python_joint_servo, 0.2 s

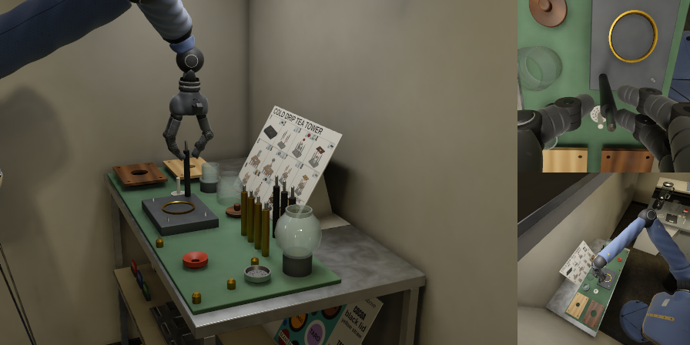R joints 120 16 -114 106 -68 26 -11, 694 29 180, -5 0 -100, -99 -16 5, 24, tips 0 -22 176, 15 24 178, -15 24 178. Torso joints 599. Base. Camera 482 -1605 643, 24 92 -31, 97 -25 1
arm.servo_j([2.096, 0.281, -1.992, 1.849, -1.182, 0.456, -0.193])
arm.gripper.move(0.024)
arm.move_thumb(0.000, -0.022, 0.176)
arm.move_index(0.015, 0.024, 0.178)
arm.move_middle(-0.015, 0.024, 0.178)
torso.move(0.599)
base.move(0.000, 0.000, 0.000)

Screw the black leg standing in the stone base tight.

arm.servo_j([2.096, 0.282, -1.991, 1.853, -1.182, 0.452, -0.190])
arm.gripper.move(0.022)
arm.move_thumb(0.000, -0.023, 0.176)
arm.move_index(0.015, 0.022, 0.178)
arm.move_middle(-0.015, 0.021, 0.178)
